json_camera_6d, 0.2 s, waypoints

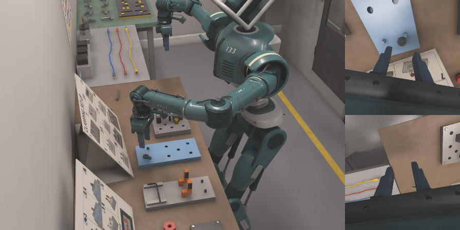R -31 -333 1985, 3 81 58, 17 57 -80, 35. L -108 100 1591, 3 81 58, -34 55 -76, 41. Base. Camera 1108, -3 -81 -58
{"right": {"position": [-0.031, -0.333, 1.985], "rotation": [0.985, -0.127, 0.118, 0.170, 0.569, -0.805], "gripper": 0.035}, "left": {"position": [-0.108, 0.100, 1.591], "rotation": [0.939, 0.172, -0.296, -0.341, 0.554, -0.759], "gripper": 0.041}, "base": [0.000, 0.000, 0.000]}

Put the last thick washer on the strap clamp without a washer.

{"right": {"position": [-0.032, -0.332, 1.984], "rotation": [0.984, -0.127, 0.124, 0.175, 0.568, -0.805], "gripper": 0.035}, "left": {"position": [-0.106, 0.115, 1.602], "rotation": [0.939, 0.171, -0.299, -0.343, 0.554, -0.759], "gripper": 0.041}, "base": [0.000, 0.000, 0.000]}
